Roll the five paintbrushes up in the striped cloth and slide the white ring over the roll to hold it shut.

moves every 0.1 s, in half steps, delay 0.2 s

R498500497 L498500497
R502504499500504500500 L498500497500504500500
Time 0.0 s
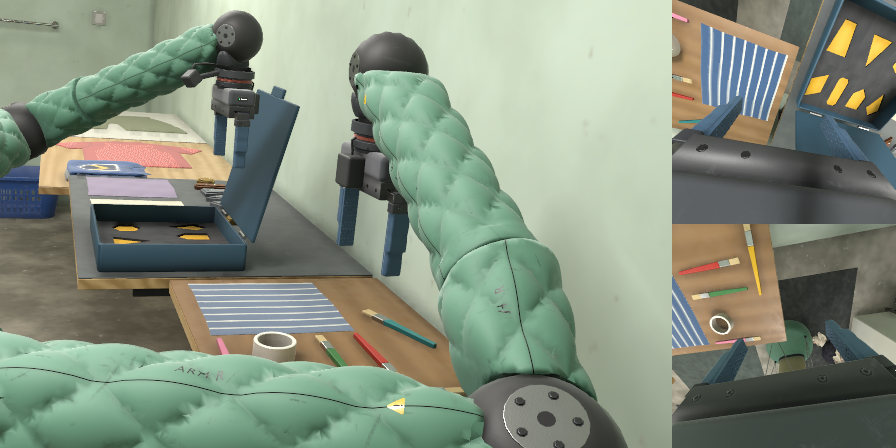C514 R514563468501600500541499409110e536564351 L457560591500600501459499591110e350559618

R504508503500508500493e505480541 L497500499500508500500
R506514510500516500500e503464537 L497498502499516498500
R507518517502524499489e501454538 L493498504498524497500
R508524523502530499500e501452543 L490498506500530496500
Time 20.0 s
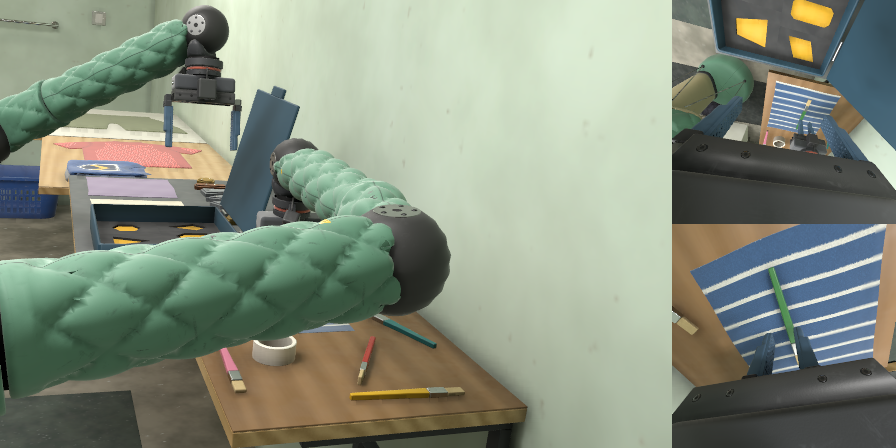C514 R489609566500600500403500474028e522556435 L442557603508598480595499532110e332563617

R549500411498520501497
R548498414500518500500
R550498413500518500500
R545498413500518500500
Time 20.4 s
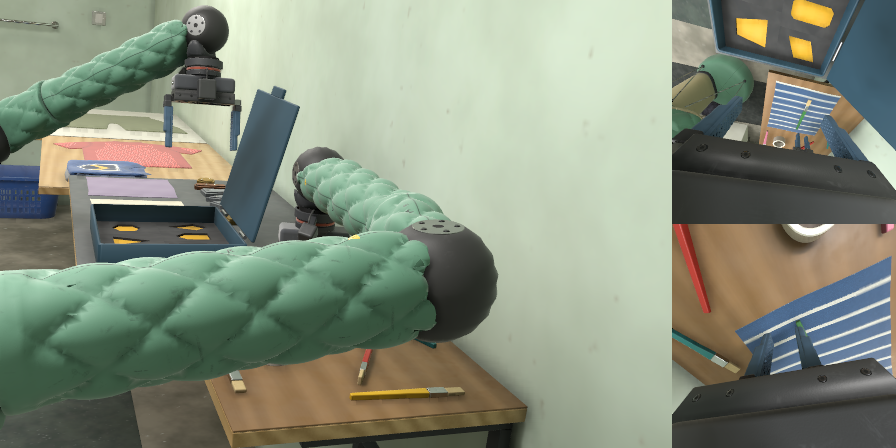C514 R500609545500600499400500490032e530555416 L442558603508598480595499532110e332564617

R545498413498520501500
R544500416498520501500
R546504415500518500500
R543506421500516500504
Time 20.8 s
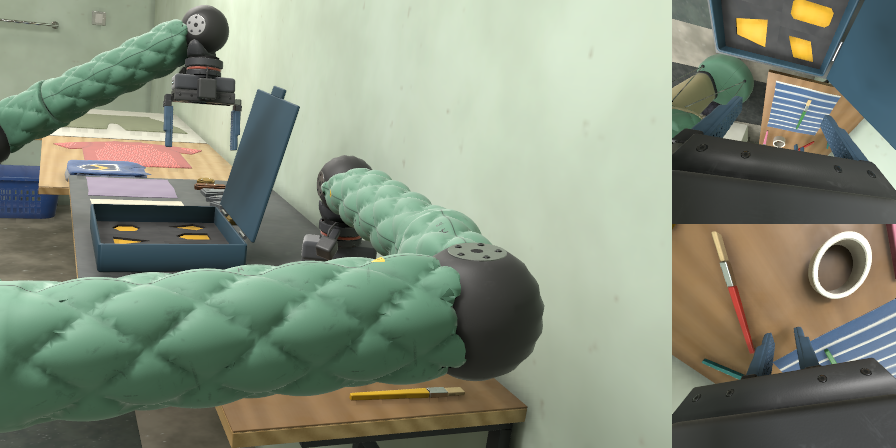C514 R510608526500600500400500504029e535555397 L442557603508598480595499532110e331564617

R537508436500514500500
R525514459498508501500
R512518477498504501497e499502526
R505518488
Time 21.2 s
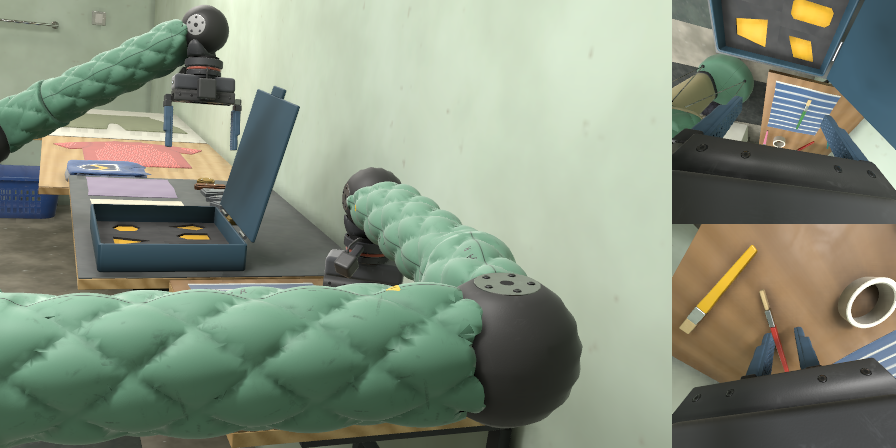C514 R520609510500600500401500517033e537557380 L442557603508598480595499532110e331564617

R502512495
R500506496
hold
hold
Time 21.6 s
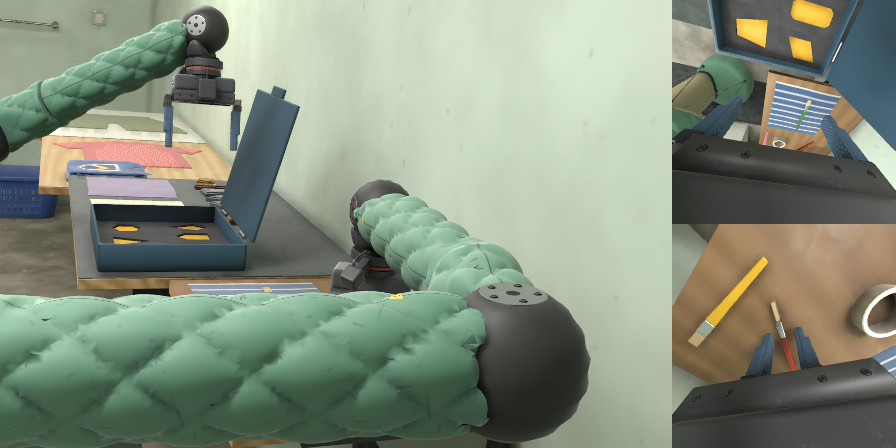C514 R521612507499600499402499519030e537557377 L442558604508598480595499532110e331564617

hold
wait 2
R501504502500500500503
R502506508502498499497
R504508516
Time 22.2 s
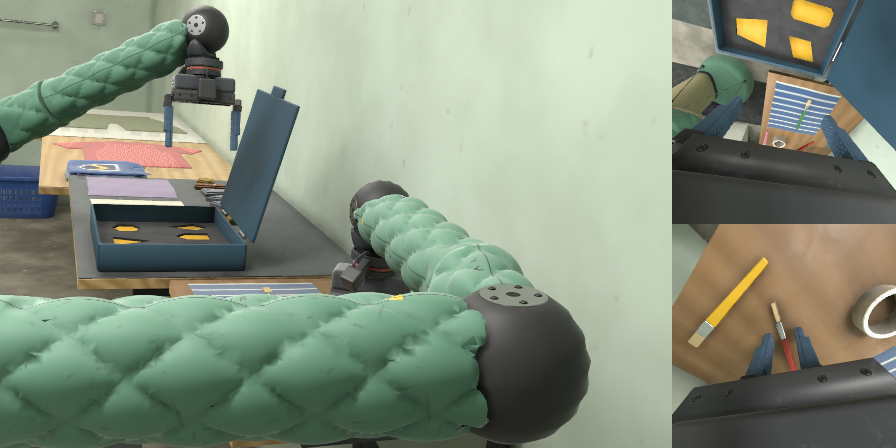C514 R521612507499600499402499519030e537557377 L442558603508598480595499532110e331564617

R505510520500498500497
R504512519499496498497
R503512514499496498497
R501510506500498500497
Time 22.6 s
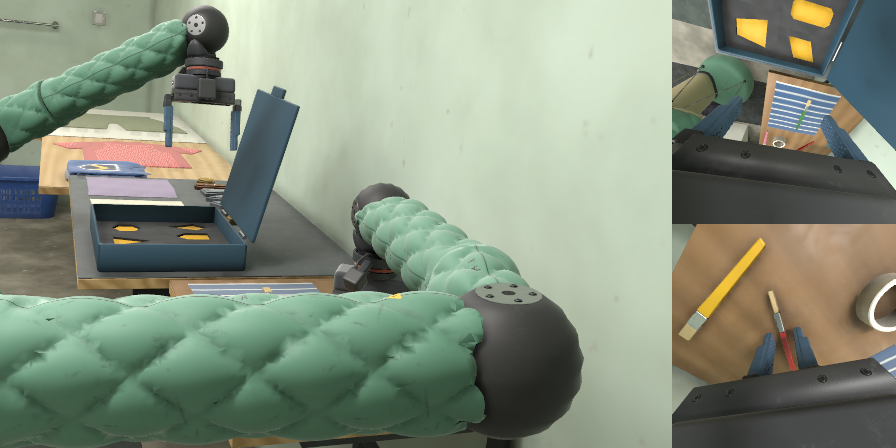C514 R522614511499600499402500517027e537558380 L442557603508598480595499532110e331564617

R500510500
R501508497502500499497
hold
R500502496500500500500
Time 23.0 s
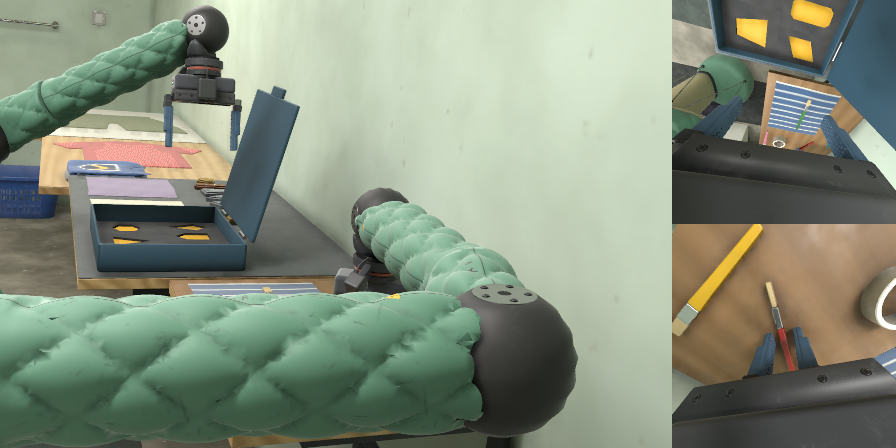C514 R523616513500600499401500516027e537559383 L442558603508598480595499532110e331564617

hold
hold
hold
R499502498500500500497
R499502498500500500496
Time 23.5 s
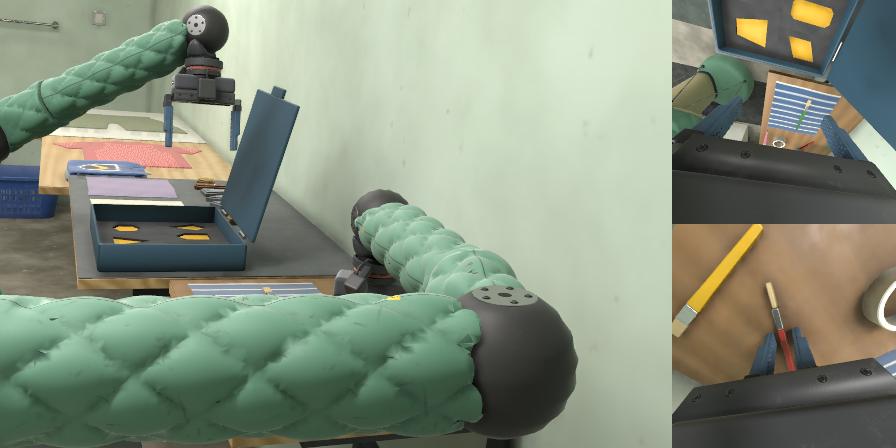C514 R523616513500600499401500516024e537559383 L442558604508598480595499532110e331564617

hold
R501500497500500500497
hold
R501500497500500500497
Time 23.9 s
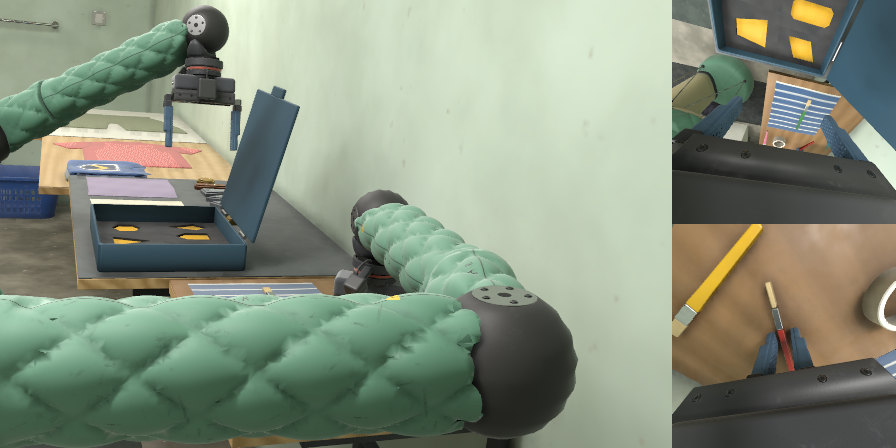C514 R523617513500600499401500516017e537559383 L442558604508598480595499532110e331564617

hold
R498500497502500499497
hold
R501502497500500500497
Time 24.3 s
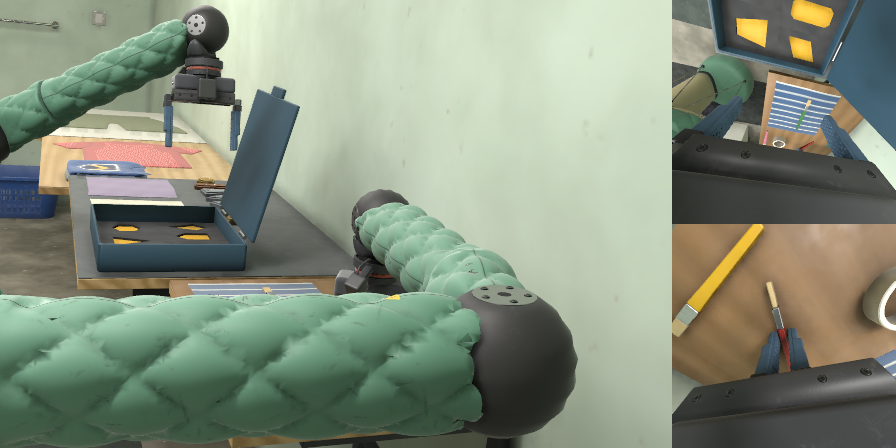C514 R523617513500600499401500516011e537559383 L442558603508598480595499532110e331564617

R501502497
hold
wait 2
R498494497500500500496
R498486497
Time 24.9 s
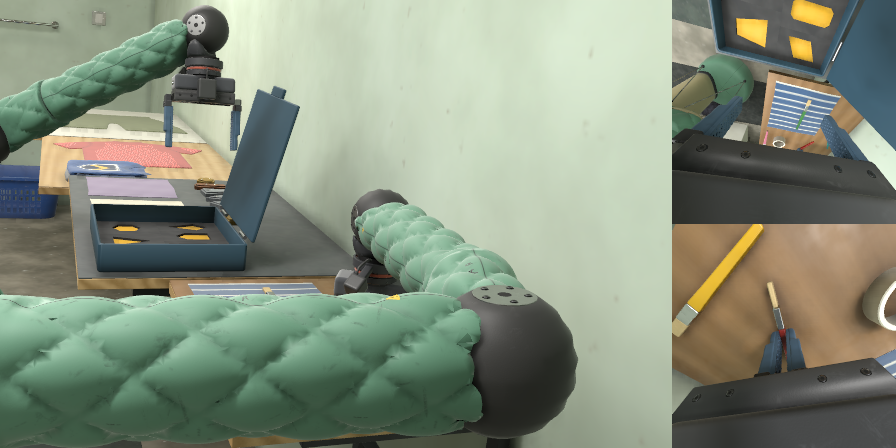C514 R523616513500600499401500516008e537559383 L442558604508598480595499532110e331564617

R497474499
R497468502501498497508
R487470514501494493500
R476478527502492487500
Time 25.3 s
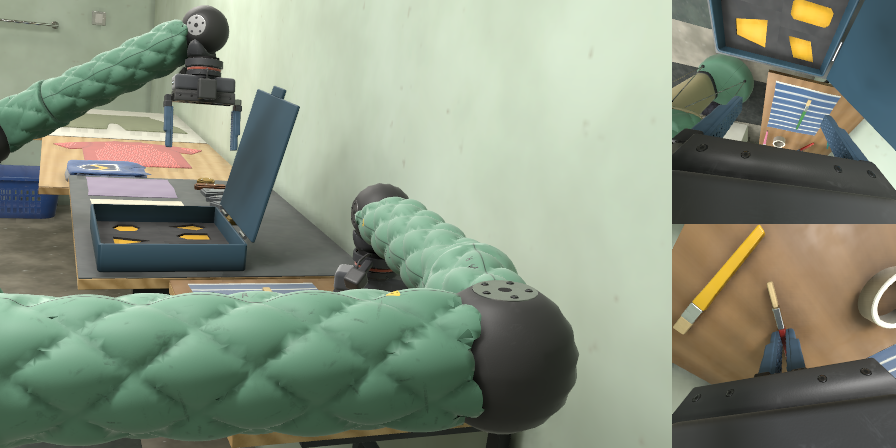C514 R523614513500600499401500516008e537558383 L442558604508598480595499532110e331564617

R462488542503486480508
R453494551502482476500
R447498557503480473500
R447500557505480472500
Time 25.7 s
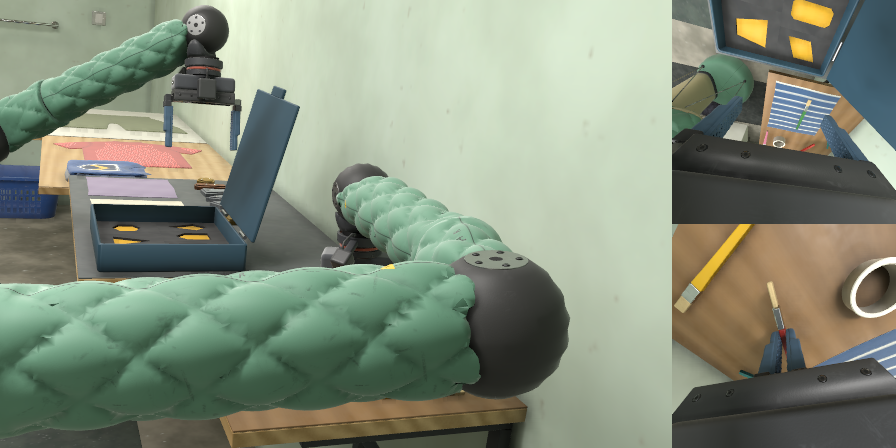C514 R518608519509600500401509509008e536553389 L442557604508598480595499532110e331564617

R448502559505478472500
R449500561505478472500e461472618
R450498558504480470500
R448496559504480470500
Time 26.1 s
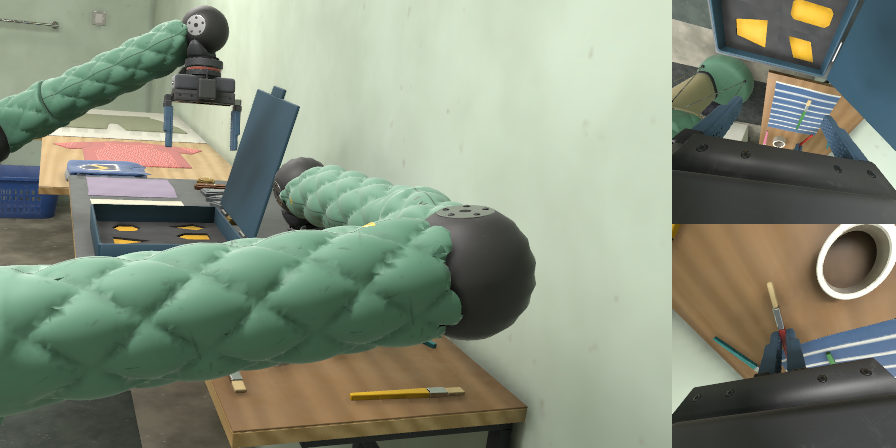C514 R507608533529595505405530494008e532547405 L442558604508598480595499532110e331564617

R444496563505478472500
R444496563503478473500
R449496556503482473500
R454500549503484477500
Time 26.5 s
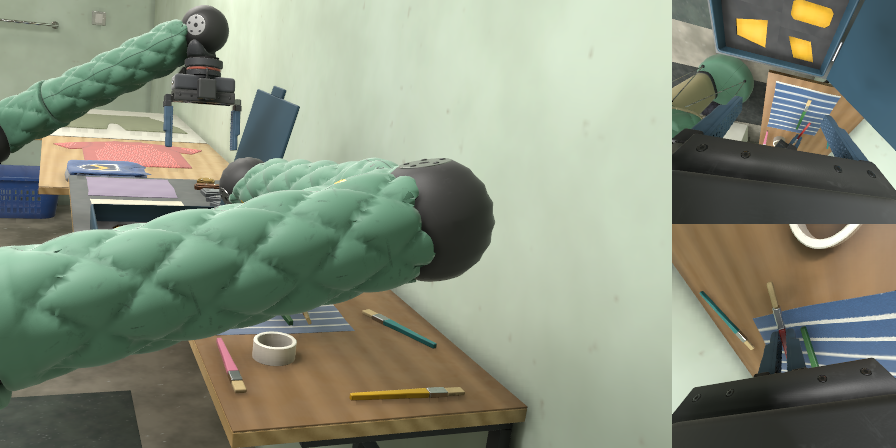C514 R495607547547587514415549481008e525540421 L442557604508598480595499532110e332564617

R464510534502486483500
R476520523501492490500
R488524511503496496500
R497526504
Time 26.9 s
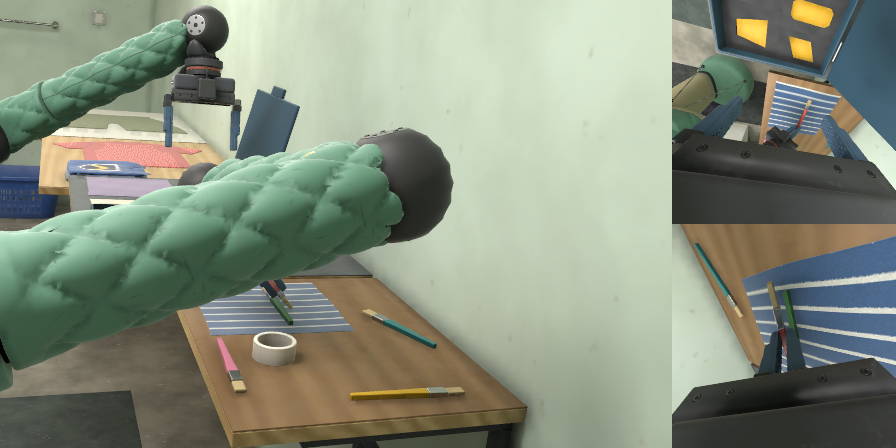C514 R486607558559578521427563472008e517535435 L442558604508598480595499532110e332564617

R500522500
R500518500
R499510498
R499506498
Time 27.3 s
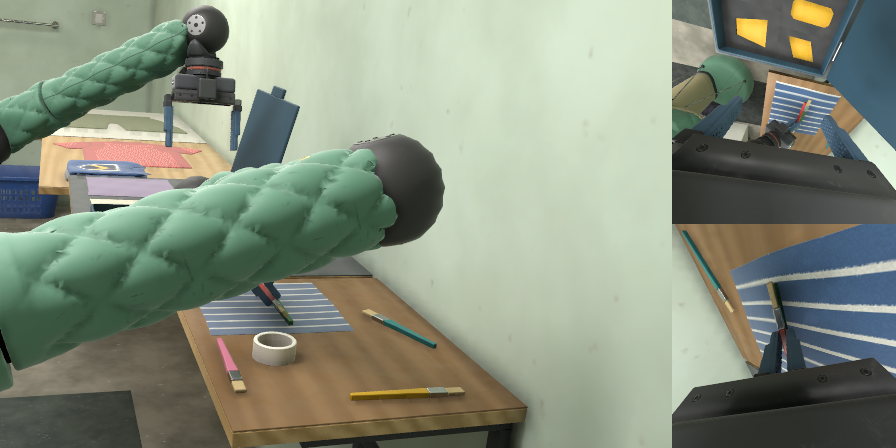C514 R484612560560577523429564472008e517538438 L442557603508598480595499532110e332564617

R499504498
hold
hold
R501502497
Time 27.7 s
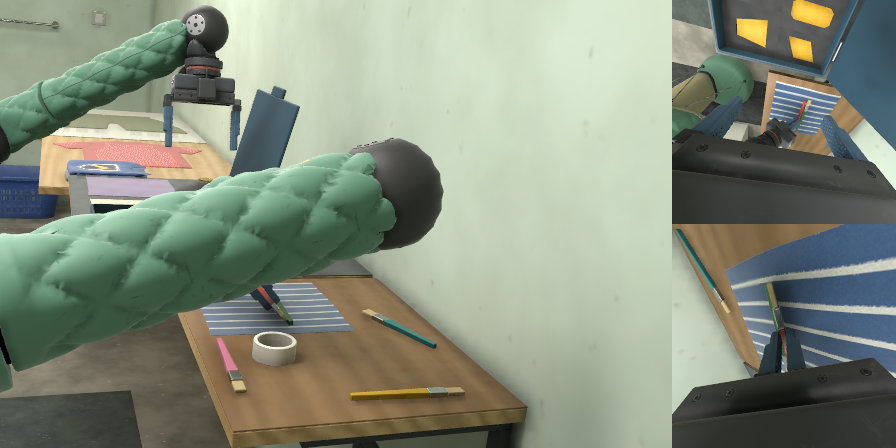C514 R484614560560577523429564471008e517539438 L442557604508598480595499532110e332564617

hold
R501502497
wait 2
R502500499500500500514
R503498498500500500508
hold
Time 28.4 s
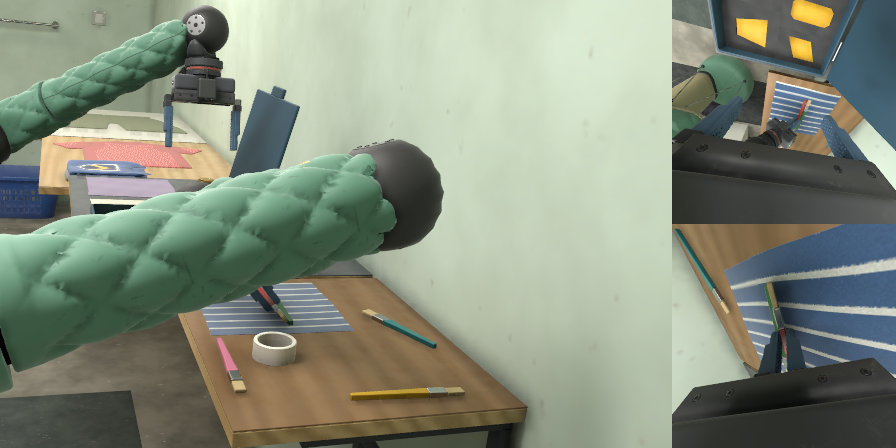C514 R484614560560577523429564472008e517539438 L442558604508598480595499532110e332564617

hold
R499502498
R496500497
R491498496
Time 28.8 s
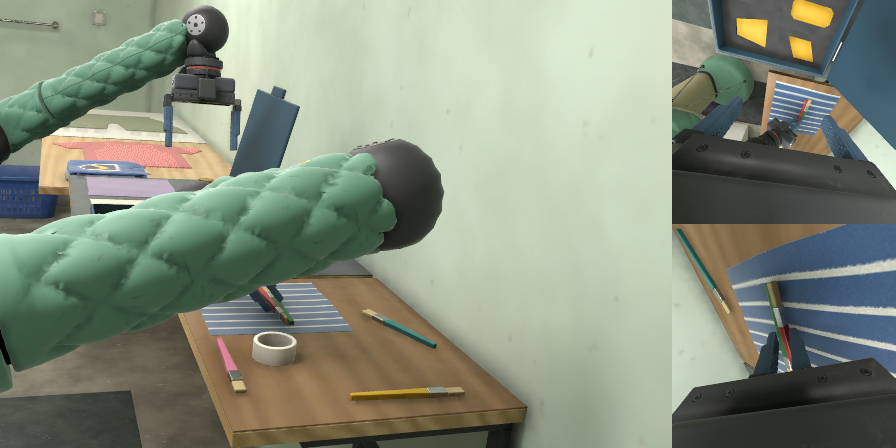C514 R485614560560577523429564471016e517539438 L442557603508598480595499532110e332564617

R486496492
R483496491
R481494490
R478488489
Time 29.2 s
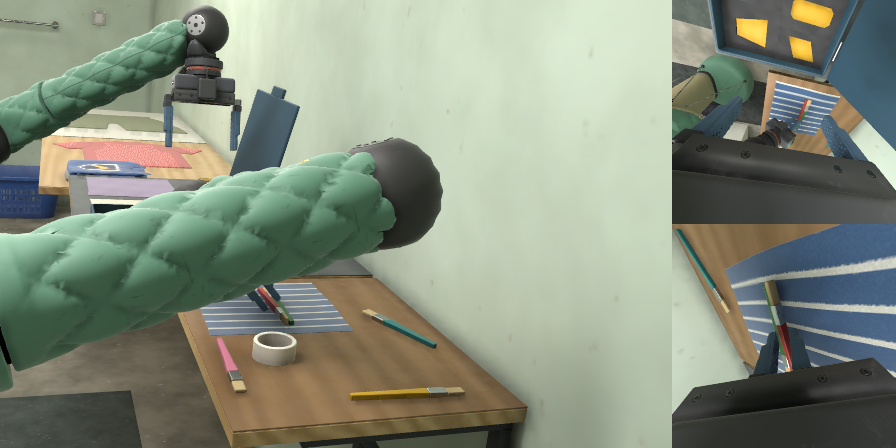C514 R483614560560577523429564471016e516538438 L442558604508598480595499532110e332564617

R477480488
R477478488
R480480488
R487488493
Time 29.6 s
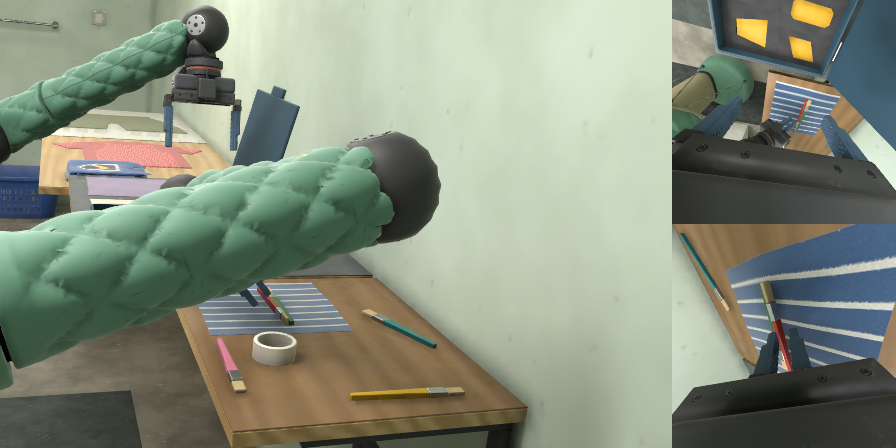C514 R479611558560577523429564471016e516537439 L442558604508598480595499532110e332564617

hold
hold
hold
R499498482497500504500
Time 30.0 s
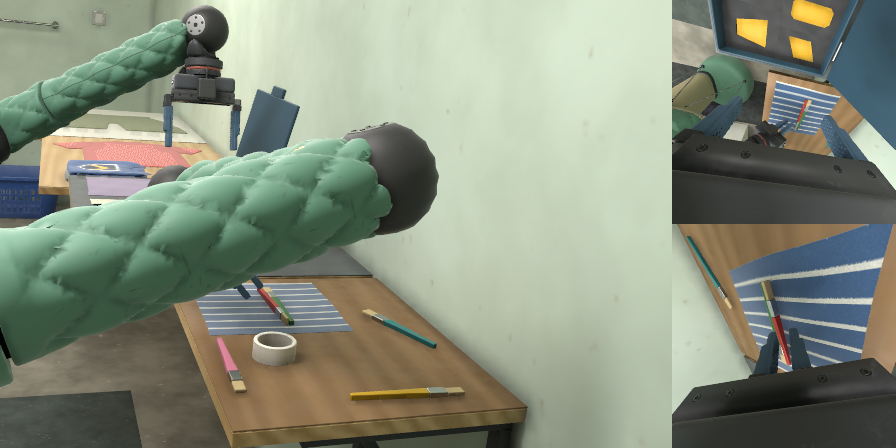C514 R476608557560577523429564471016e515535439 L442557603508598480595499532110e332564617

R499496466496502509503
R500492443494502517500
R501490424490502524506e519514473
R500488410488502527500
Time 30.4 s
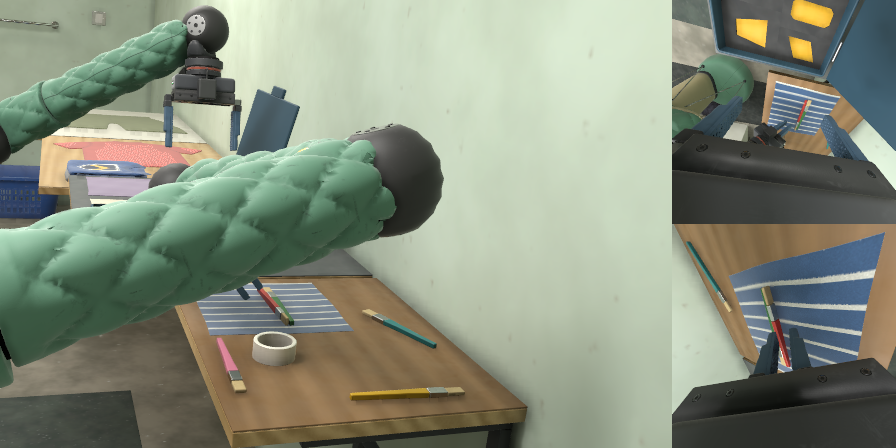C514 R476608554558579521427561471016e517535436 L442558604508598480595499532110e332564617

R498488407489502529500
R497488405487502530500
R499492404487502530505
R499496404489502529500
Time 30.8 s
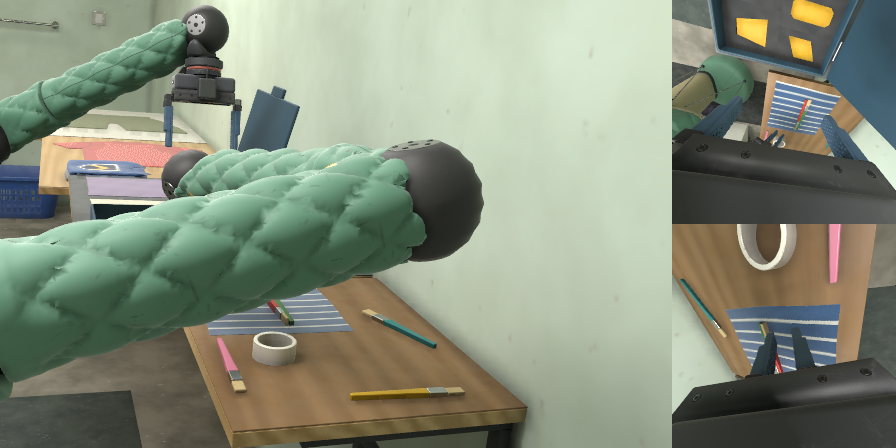C514 R476605539544588516418547468022e525537420 L442557603508598480595499532110e332564617

R501500403490502526500
R502506405490504526500
R506508405490504526504
R507512409490504524500
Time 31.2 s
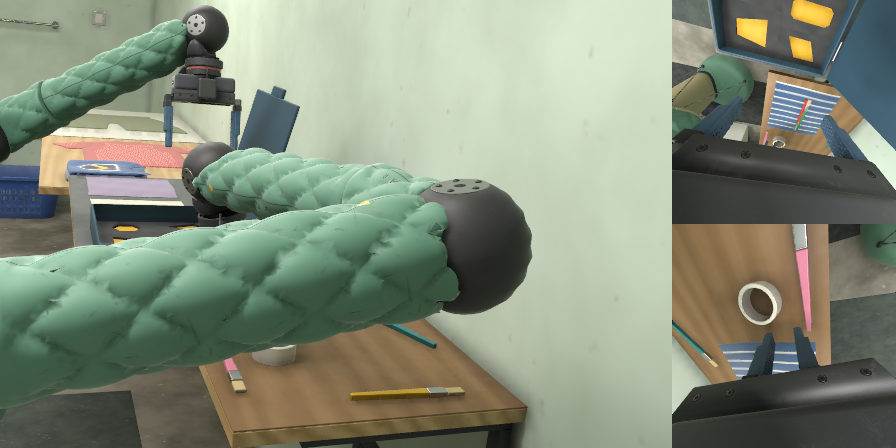C514 R475604517523597507409524466027e532543401 L442557603508598480595499532110e332564617

R505514415491504521500e509526463
R504518434493502516500
R506522453496502509500
R503526473498502505500
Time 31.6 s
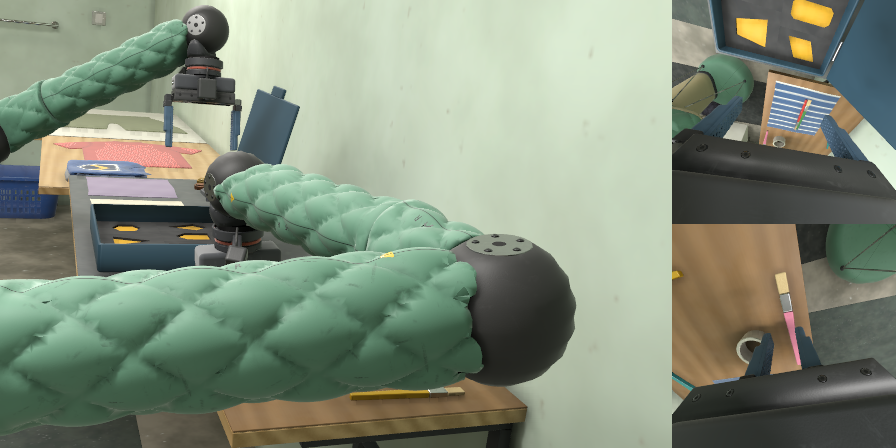C514 R476606498506600501405506468031e536550382 L442557603508598480595499532110e332564617

R502526487499500503500
R502520495
R500514496
R500508496
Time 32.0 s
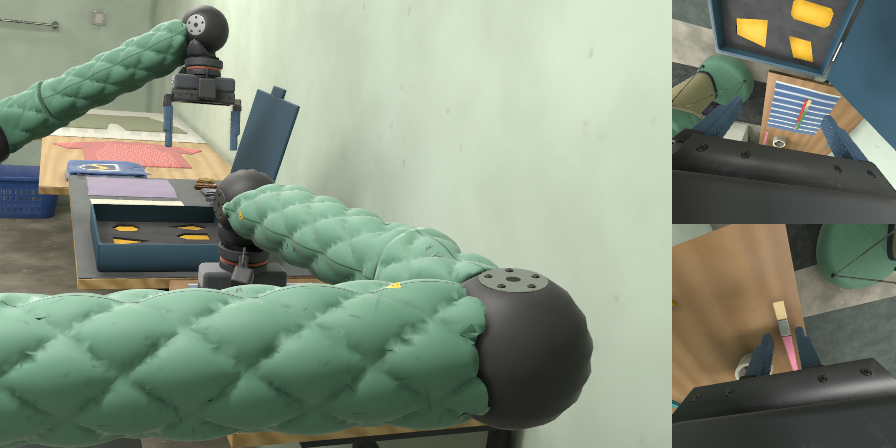C514 R477611492501600499405501469031e537554376 L442557604508598480595499532110e332564617

hold
hold
hold
R499504498
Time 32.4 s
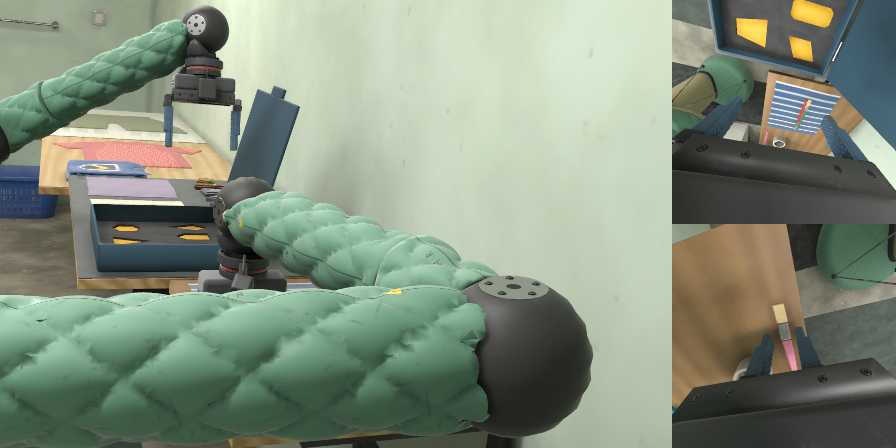C514 R477613491501600499405501469031e537555376 L442557603508598480595499532110e332564617

R499508498
R498512497
R500514496501500502503
R500516496
R500516496
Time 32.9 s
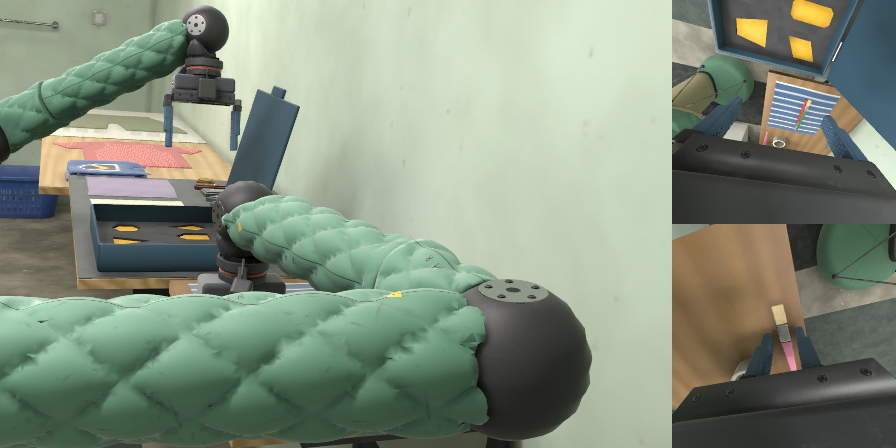C514 R477614491501600499405500468031e537556376 L442558604508598480595499532110e332564617

R498512497500500500497
R499510498
hold
R501504497
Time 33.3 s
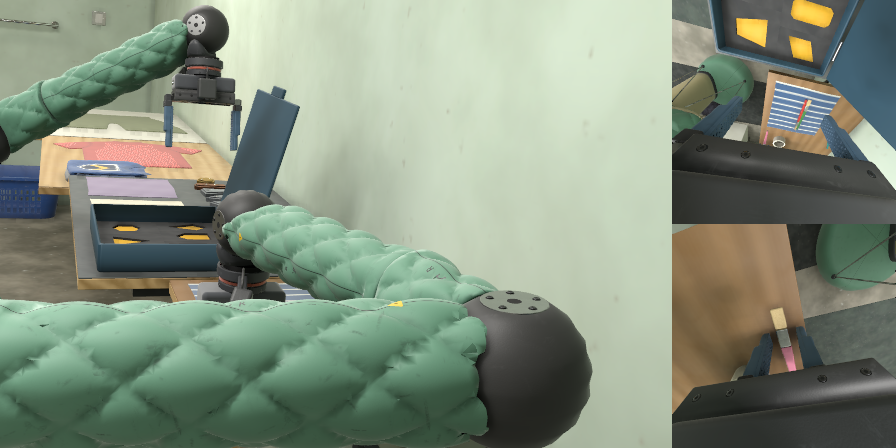C514 R477617491500600499405500469033e537558376 L442557603508598480595499532110e332564617

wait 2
R501502497
R501502497500500500503
hold
R499502498500500500497
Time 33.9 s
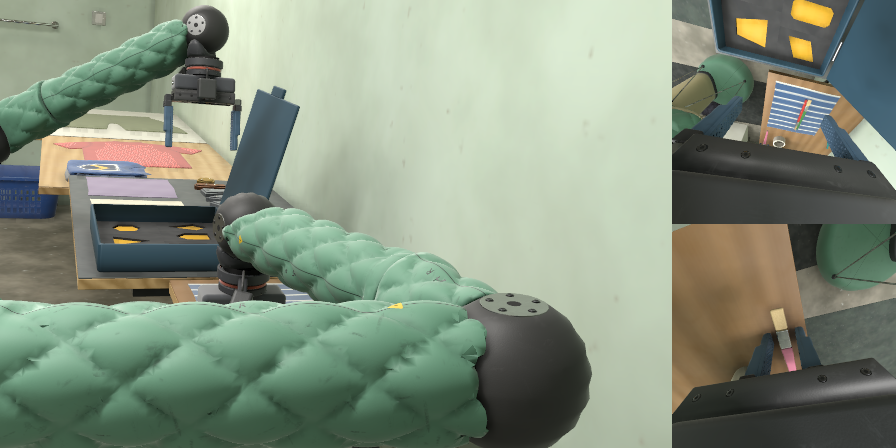C514 R477618491500600499405500469031e537559376 L442557603508598480595499532110e332564617

hold
hold
hold
hold
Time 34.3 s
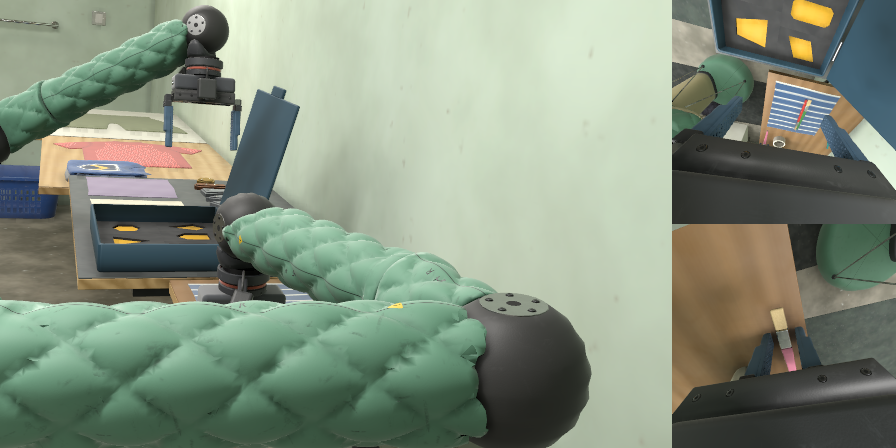C514 R477618491500600498405500469032e537559376 L442557603508598480595499532110e332564617

hold
R501500497500500500497
hold
R498502497500500500497
R498502497
R501502497500500500497
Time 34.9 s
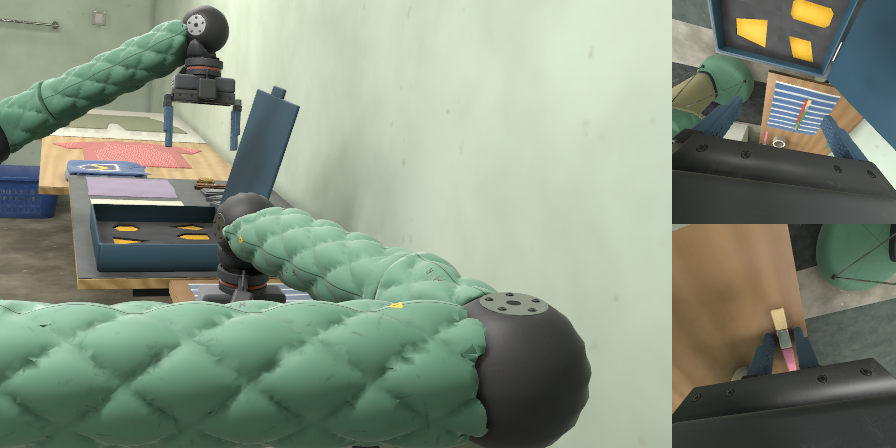C514 R477618491500600498405500469028e537559376 L442558604508598480595499532110e332564617

R501502497
R501500497500500500497
hold
R499502498502500499497
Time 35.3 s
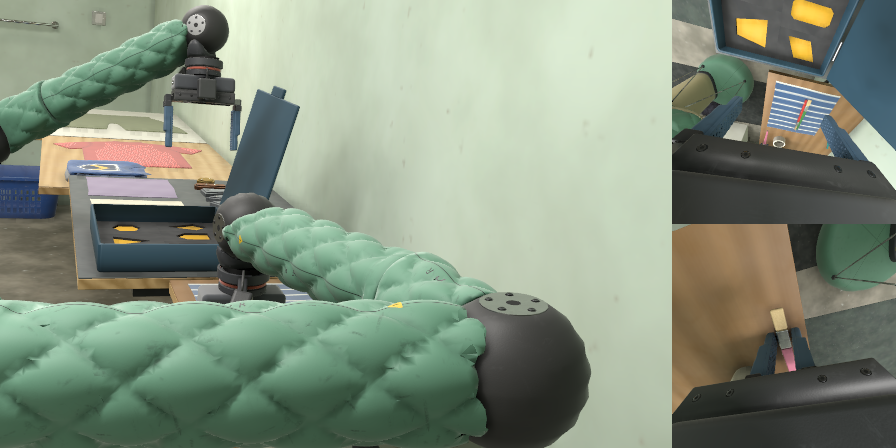C514 R477618491500600498405500469022e537559376 L442557603508598480595499532110e332564617

hold
R500502496500500500497
hold
hold
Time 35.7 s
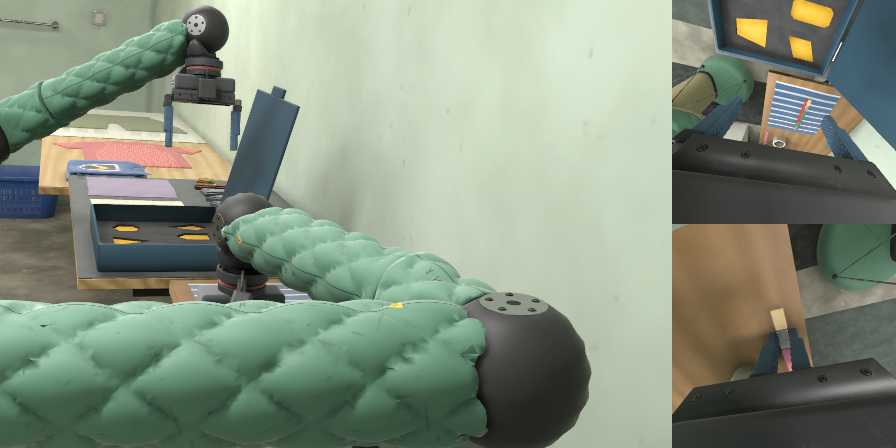C514 R477618491501600498405500469015e537559376 L442557603508598480595499532110e332564617

R499500498500500500496
R499500498500500500508
hold
R501502497
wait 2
R501494497
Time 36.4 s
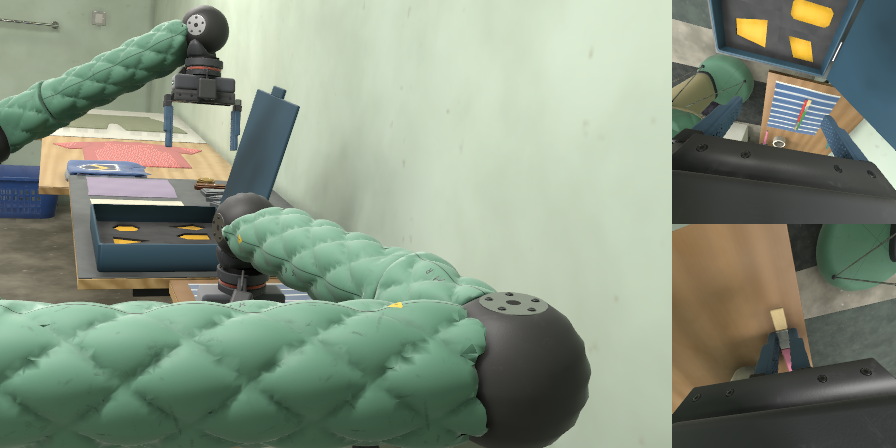C514 R477618491501600498405500469015e537559376 L442558603508598480595499532110e332564617

R499484498
R498470497
R499462498
R499462503500504500500
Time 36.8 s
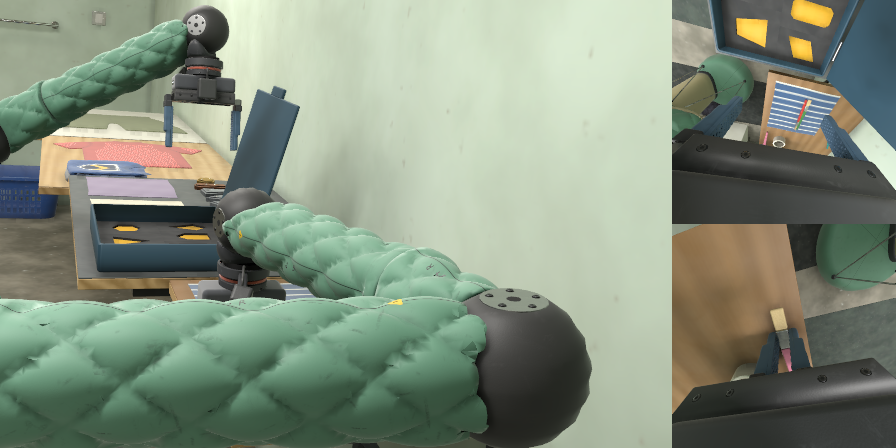C514 R477616491500600498405500469015e537558376 L442558603508598480595499532110e332564617

R499468510500512500500e495474556
R499480519501522502500e492478564
R500490530500530500500
R501498534500534500500
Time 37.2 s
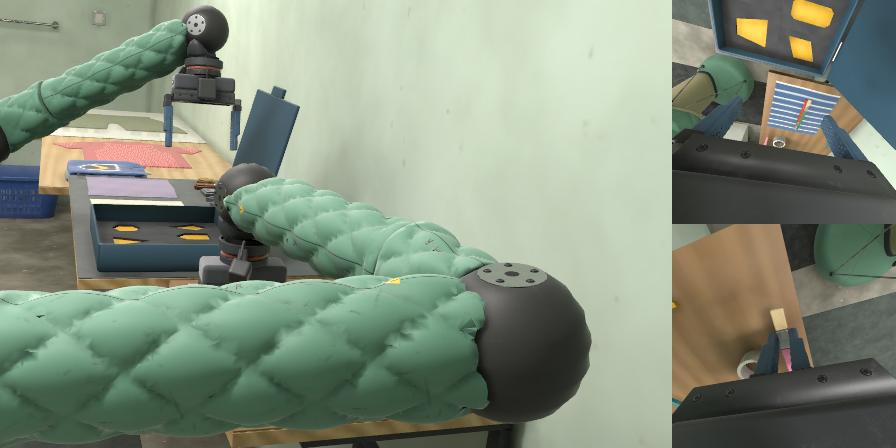C514 R477608493500600498403500475015e537553377 L442557603508598480595499532110e332564617

R498500538502536499500
R499502535502538499500
R500502532500538500500
R500502532500538500500
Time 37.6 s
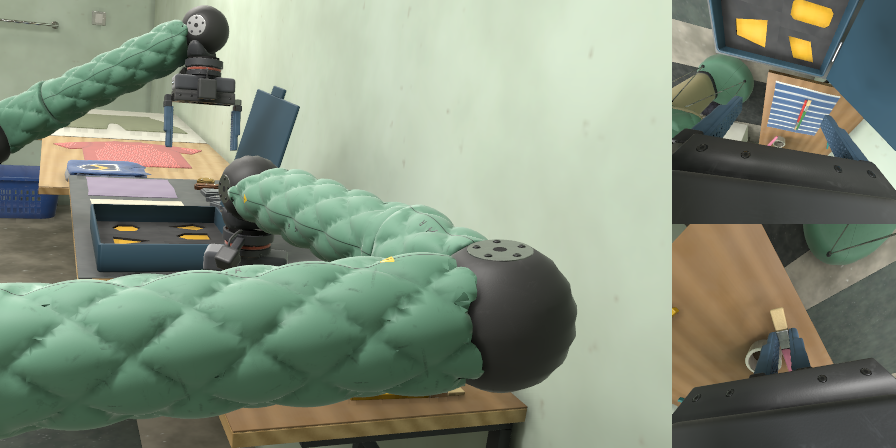C514 R477607501500600498400500500015e536550384 L442558604508598480595499532110e332564617

R499502535502538499500
R499502535502536499500
R500500537500538500500
R498500538500538500500
